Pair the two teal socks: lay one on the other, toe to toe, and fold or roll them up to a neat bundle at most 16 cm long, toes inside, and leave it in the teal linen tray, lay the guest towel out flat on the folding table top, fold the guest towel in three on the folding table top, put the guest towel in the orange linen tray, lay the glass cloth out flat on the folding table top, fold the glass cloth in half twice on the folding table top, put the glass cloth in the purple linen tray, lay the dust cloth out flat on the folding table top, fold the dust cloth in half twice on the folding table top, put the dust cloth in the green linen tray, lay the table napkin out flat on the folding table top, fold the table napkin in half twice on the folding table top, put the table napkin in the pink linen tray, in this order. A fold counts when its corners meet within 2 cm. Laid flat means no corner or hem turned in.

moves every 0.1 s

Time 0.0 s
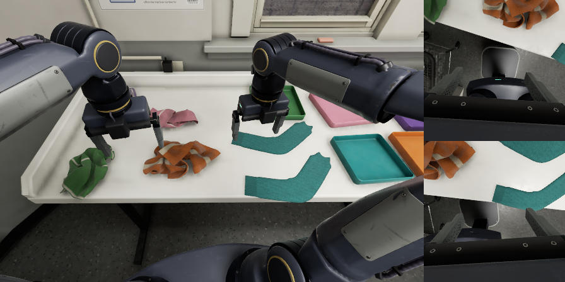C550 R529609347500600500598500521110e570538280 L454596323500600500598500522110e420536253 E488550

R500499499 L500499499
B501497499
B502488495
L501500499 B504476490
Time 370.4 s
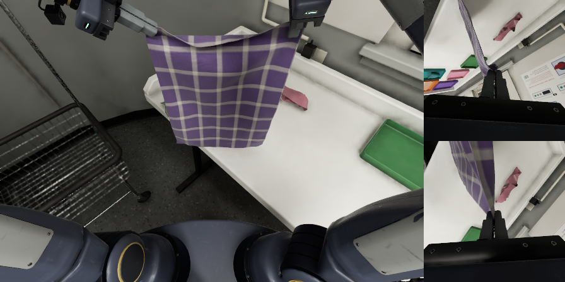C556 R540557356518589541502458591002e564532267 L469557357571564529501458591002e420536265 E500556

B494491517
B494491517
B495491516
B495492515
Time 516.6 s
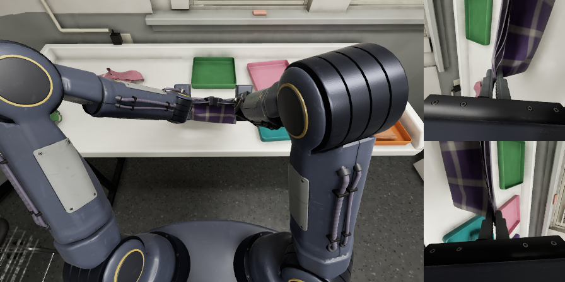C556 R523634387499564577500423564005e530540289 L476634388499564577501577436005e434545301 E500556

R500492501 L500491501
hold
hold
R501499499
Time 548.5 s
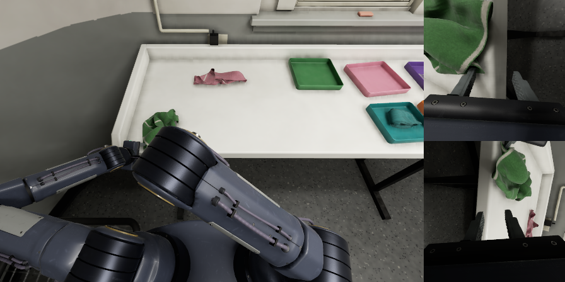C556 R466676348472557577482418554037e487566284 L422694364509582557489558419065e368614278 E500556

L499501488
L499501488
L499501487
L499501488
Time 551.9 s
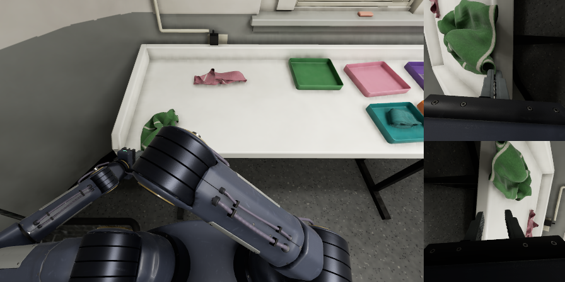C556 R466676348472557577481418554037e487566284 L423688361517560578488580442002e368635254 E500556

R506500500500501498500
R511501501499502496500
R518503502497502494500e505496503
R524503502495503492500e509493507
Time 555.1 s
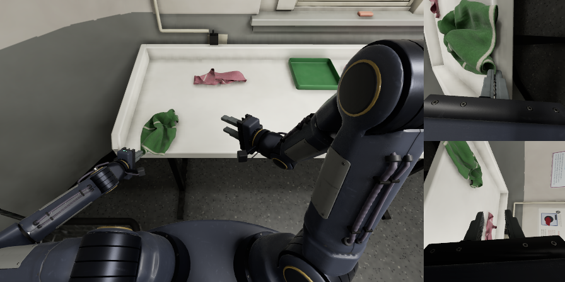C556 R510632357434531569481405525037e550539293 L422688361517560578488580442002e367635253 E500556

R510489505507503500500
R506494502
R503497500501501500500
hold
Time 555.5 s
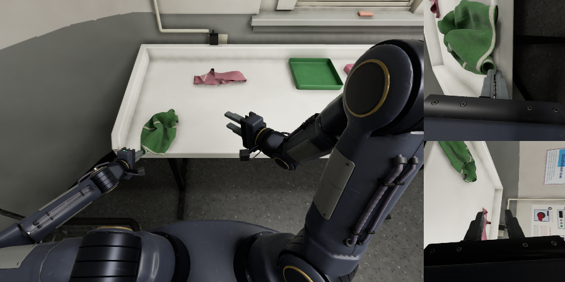C556 R512629359436528571481404521037e551538292 L422688361517560578488580442002e367635254 E500556

hold
R500500499
hold
L502495500501500500500
L504486501502501500500e500500499
L506474503503502500500e500496501
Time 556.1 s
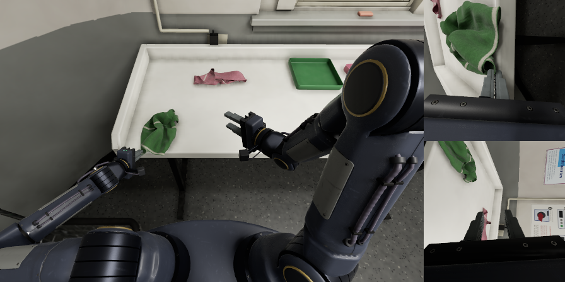C556 R512629359436528572482404521037e551538293 L423686361518559579488581443002e367635253 E500556

L509464506503503500500e497486506
L512457509504503500500e496477512
L515456510505503499500
L518456512505503499500
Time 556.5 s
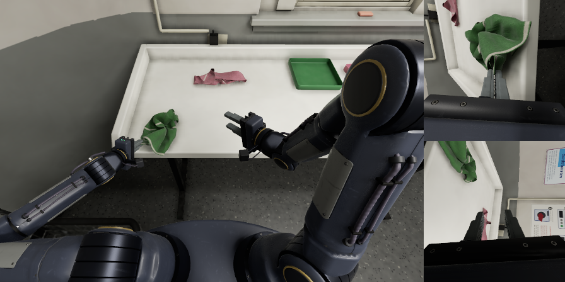C556 R512630359436528572482404521037e551539293 L427670365521555581486584447002e366627257 E500556

L520457514504503498500
L520459516504503499500
L520460516505503499500
L522460516505504499500
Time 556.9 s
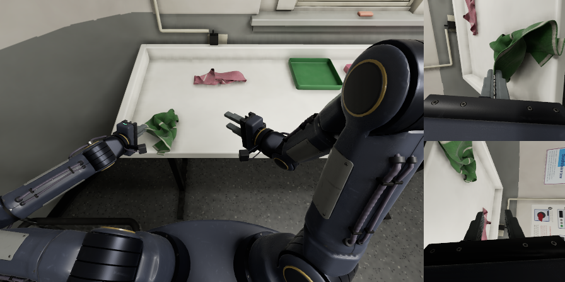C556 R512630359436528572482404521037e551539293 L434655370525550583485586452002e366618267 E500556

L523460515504504498500
L522460514504503499500
L522458513504502499500
L522458512504502499500
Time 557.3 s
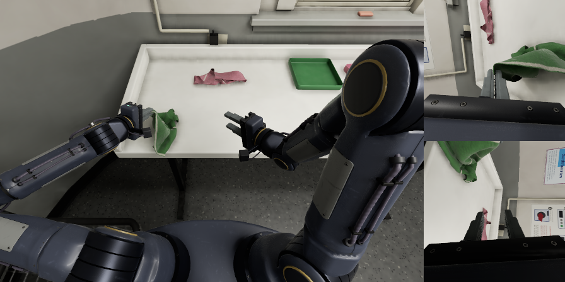C556 R512630359436528572482404521037e551539293 L443639377530545584484589458002e368608277 E500556

L522459511503502499500
L522460511503502499500
L523459511503502499500
L523458510503503499500
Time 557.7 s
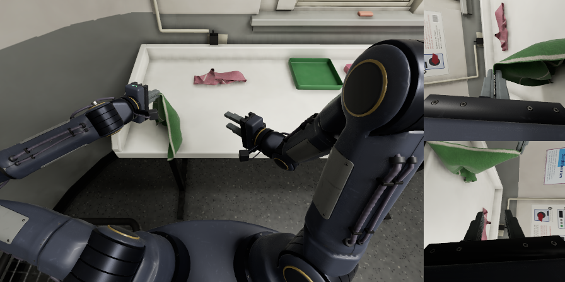C556 R512630359436528572482404521037e551539293 L452622382533541585485591462002e372597285 E500556

L522458510503503499500
L522457509503502499500
L522457509503502499500
L523458509502502499500
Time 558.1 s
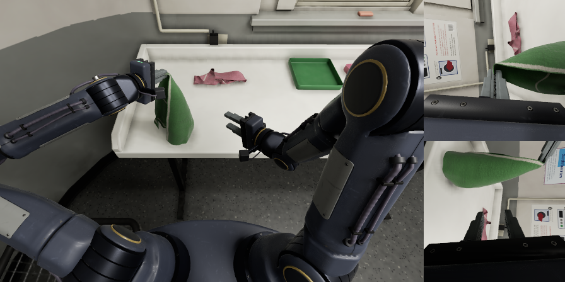C556 R512630359436528572482404521037e551539293 L462603387536537585485593466002e378585290 E500556

L523459508502502499500
L521462507503502499500e515485514
L517469505e512491512
L511480503
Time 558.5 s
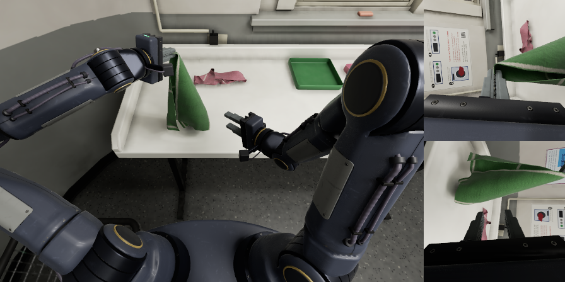C556 R512630359436528572482404521037e550539292 L470588391539535585485594469002e384578295 E500556

L506490501
hold
hold
hold
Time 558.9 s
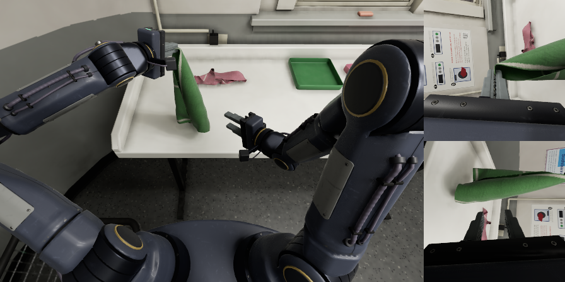C556 R512630359436528572482404521037e551539292 L472586391539534585485594469002e385577296 E500556

hold
hold
hold
hold
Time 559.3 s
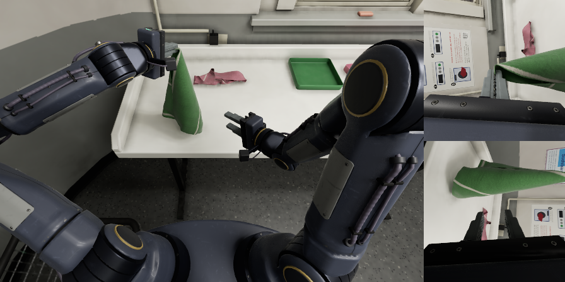C556 R512630359436528572482404521037e551539292 L471586391539534585485594469002e385577296 E500556

hold
hold
hold
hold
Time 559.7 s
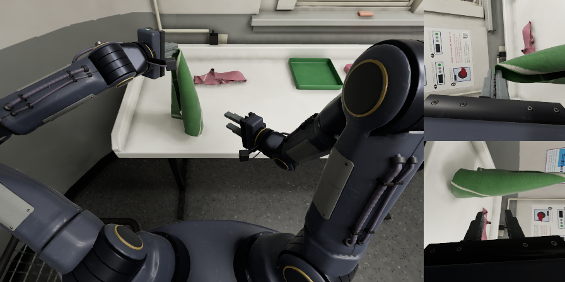C556 R512630359436528572482404521037e551539292 L471586391539534585485594469002e385577296 E500556

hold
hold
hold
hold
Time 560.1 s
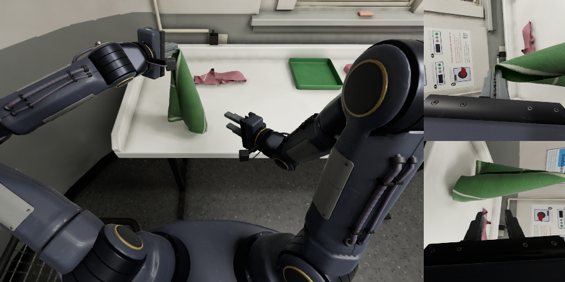C556 R512630359436528572482404521037e551539292 L471586391539534585485594469002e385577296 E500556

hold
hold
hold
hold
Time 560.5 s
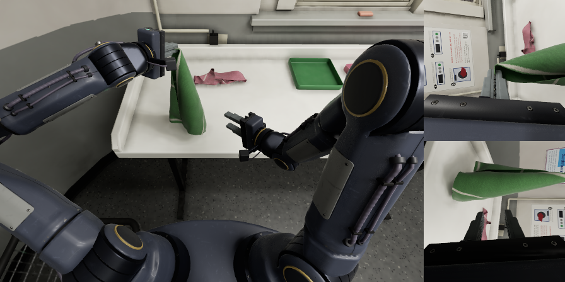C556 R512630359436528572482404521037e551539292 L471586391539534585485594469002e385577296 E500556

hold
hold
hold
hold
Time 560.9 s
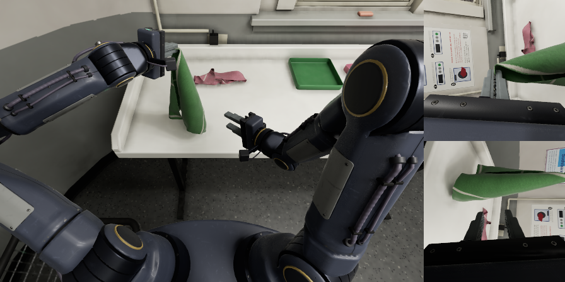C556 R512630359436528572482404521037e551539292 L471586391539534585485594469002e385577296 E500556

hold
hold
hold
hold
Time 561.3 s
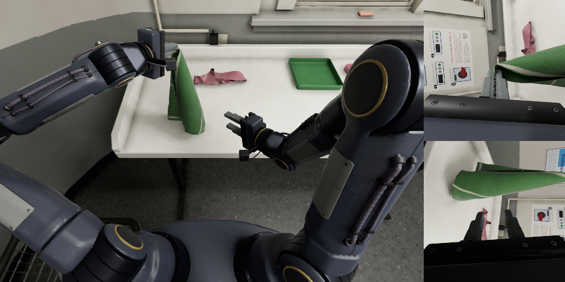C556 R512630359436528572482404521037e551539292 L471586391539534585485594469002e385577296 E500556

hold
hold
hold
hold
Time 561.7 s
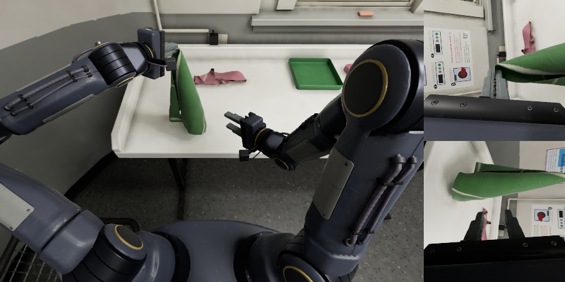C556 R512630359436528572482404521037e551539292 L471586391539534585485594469002e385577296 E500556

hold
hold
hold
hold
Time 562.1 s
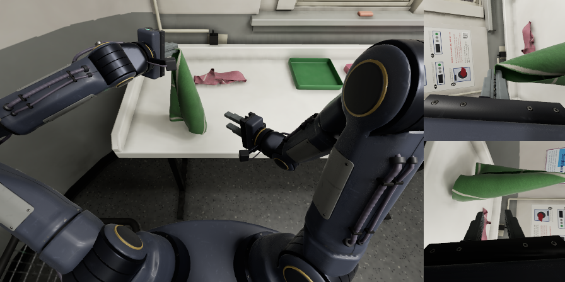C556 R512630359436528572482404521037e551539292 L471586391539534585485594469002e385577296 E500556

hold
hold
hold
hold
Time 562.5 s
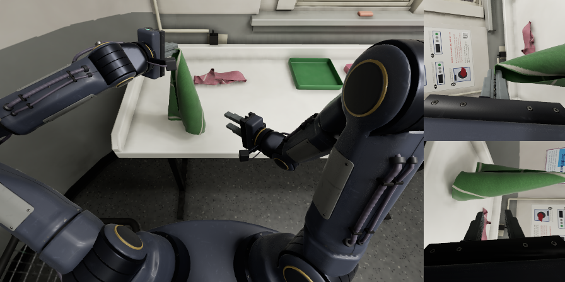C556 R512630359436528572482404521037e551539292 L471586391539534585485594469002e385577296 E500556

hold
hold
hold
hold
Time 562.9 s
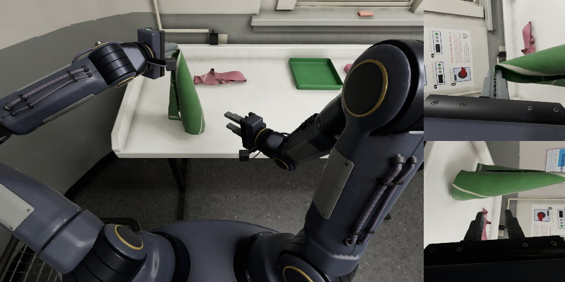C556 R512630359436528572482404521037e551539292 L471586391539534585485594469002e385577296 E500556

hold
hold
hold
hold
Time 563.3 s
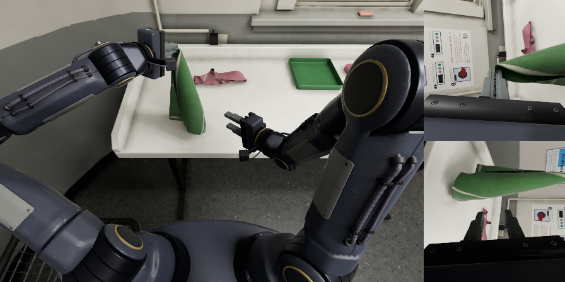C556 R512630359436528572482404521037e551539292 L471586391539534585485594469002e385577296 E500556

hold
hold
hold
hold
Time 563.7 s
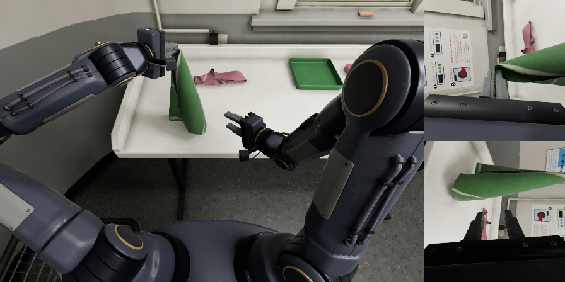C556 R512630359436528572482404521037e551539292 L471586391539534585485594469002e385577296 E500556

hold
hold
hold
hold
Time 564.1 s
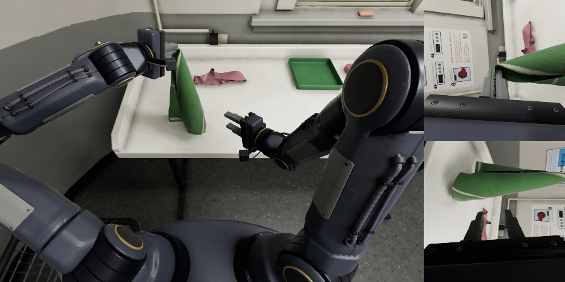C556 R512630359436528572482404521037e551539292 L471586391539534585485594469002e385577296 E500556

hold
R500496500498500503500 L501499499498500501500
R499494501495501507503 L501500498495499502500
R498493502492503510500 L502500498492499503500
R497494502490504512500 L502501498490499504500
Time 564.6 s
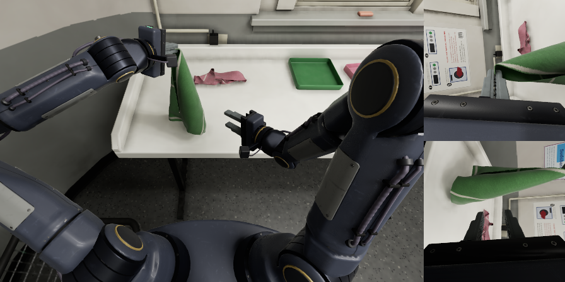C556 R511628359435528571490405528037e552538291 L472586391538541583483591463002e387574296 E500556

R495493502489504513500 L502501498489498504500
R496493502489503514495 L502501498489498504500
R496493502489503514500 L503500497488498504500
R497494502489504514500 L503501497488498504500
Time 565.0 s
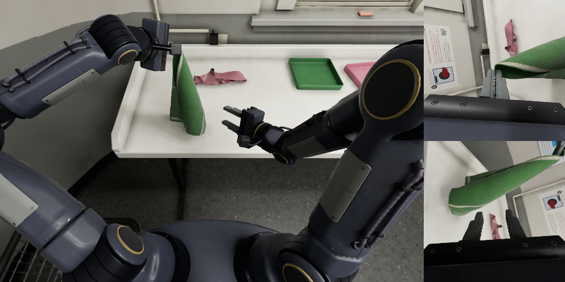C556 R509625361433526570510410543040e555538290 L472587391533556576480583448002e392570299 E500556

R496493502489504513505 L502500498489498505500
R496493502489504513500 L501501498489498505500
R495493502489503514500 L502501497489499504500e515498514
R496494502489503514500 L502501497488499504500e515499515
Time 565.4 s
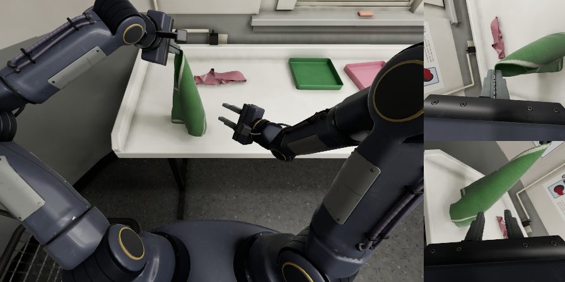C556 R507623362432524570529422556035e557538290 L473588390527569567476572435002e398568304 E500556

R496494502489503513500 L502501498488498504500e517498514
R496493502489504513503 L503501497489498504500e518496513
R496493502489504513500 L502502497489498504500e518497513
R496493502489503513497 L501501498489498504500e519498514
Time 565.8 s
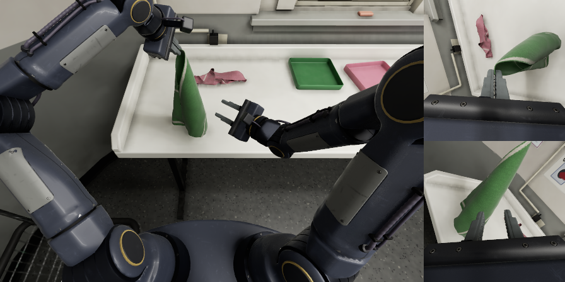C556 R505620363432523569546439565035e559538289 L474588390522581555474559423002e405567309 E500556

R495493502489503514500 L502501498488498505500
R496494502489504514500 L502501498489498505500
R496494502489504514500 L502501497489498504500
R496494502489503513493 L502501498489498504500
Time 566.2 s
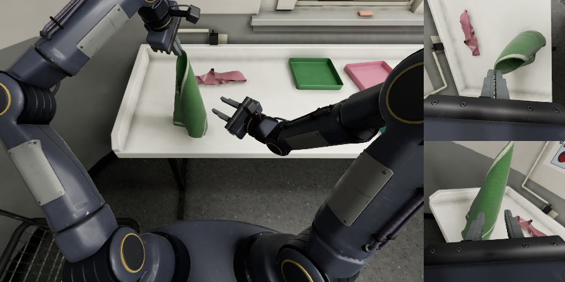C556 R503618364431520569559461570032e560538289 L474589389515590541473544414002e413566314 E500556

R495493502489503513500 L502502498489498504500
R496493502489504513500 L502501498489498504500
R496493502489504514500 L501501498489498505500
R496493502489503513500 L501501498489498504500
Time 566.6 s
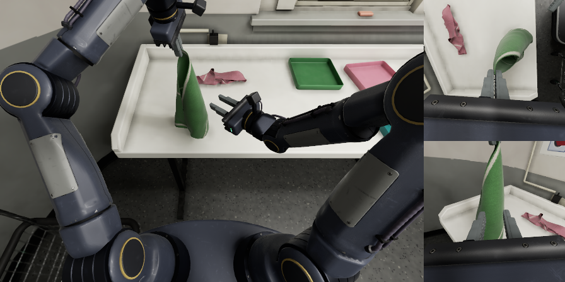C556 R501615366431518570568485572031e562538289 L475590389509596526474528407002e423566319 E500556

R496494502491503510500 L501501498491499503500
R498496501494502507500 L501500498494499503500
hold
R500499499
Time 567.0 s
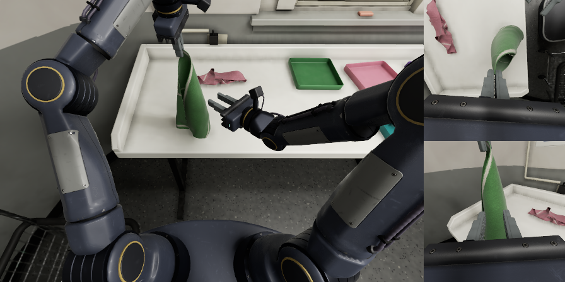C556 R500614367431517570571500570031e562538289 L475590389505598517474517405002e430566322 E500556

hold
R499499499500500500500
hold
L500500498
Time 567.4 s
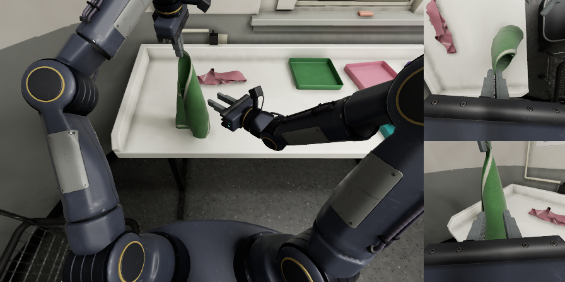C556 R500614367431517570571500570031e562538289 L475590389505598517474518405002e430566322 E500556

hold
hold
hold
hold
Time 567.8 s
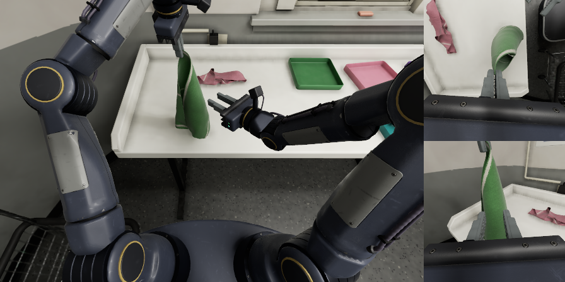C556 R500614367431517570571500570031e562538289 L475591389505598517474518405002e429566322 E500556

R500499498 L499499499
hold
hold
hold
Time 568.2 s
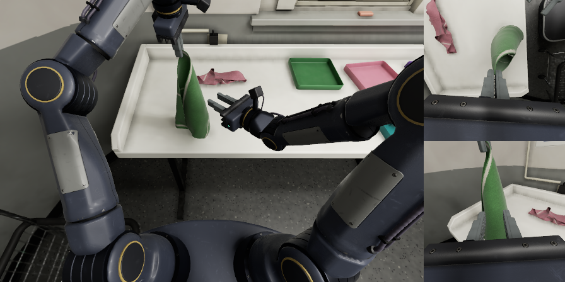C556 R500614367431517570571500570031e562538288 L475591389505598517474518405002e429566322 E500556

hold
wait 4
R495495499501504501500
R491491499502508501505
R487487499502511501500
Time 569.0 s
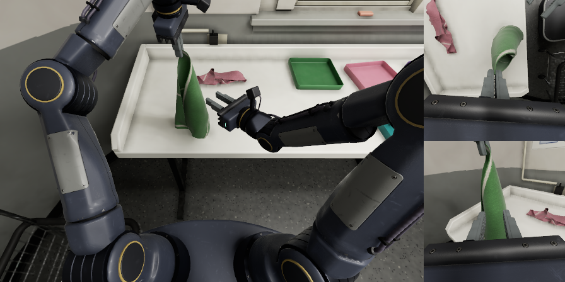C556 R498612367434516574575500566031e560537287 L475591389505598517474518405002e429566322 E500556

R486485500502514501504
R485484501503516502500
R485485502503516502505
R487485503503516502500
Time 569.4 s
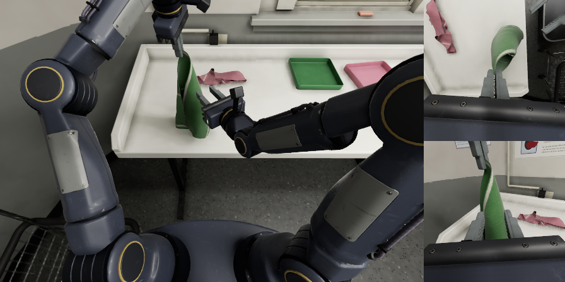C556 R492606368451512586587500550035e552535284 L475591389505598517474518405002e430566322 E500556

R487485504503516502500e468498491
R487484507502516501500e467499492
R486484511502516501500
R488487517502515501500
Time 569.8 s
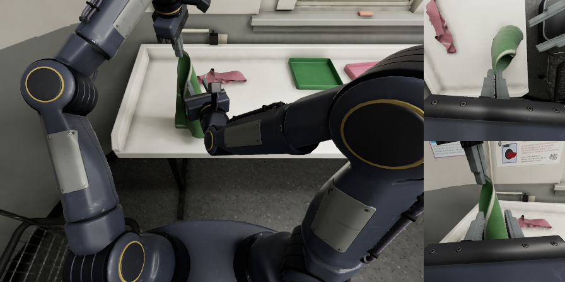C556 R486600371471508595596500529036e539535280 L475591389505598517474518405002e430566322 E500556

R491492521501512501500
R493496525501508500500
R495498526
R498500521
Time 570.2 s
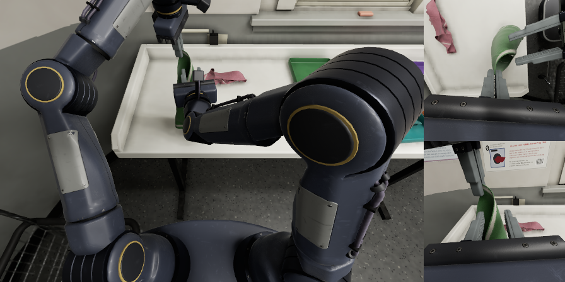C556 R483598381483507598599500517036e530538284 L475591389505598517474518405002e430567322 E500556

R500499515
R500499506
hold
R501499499
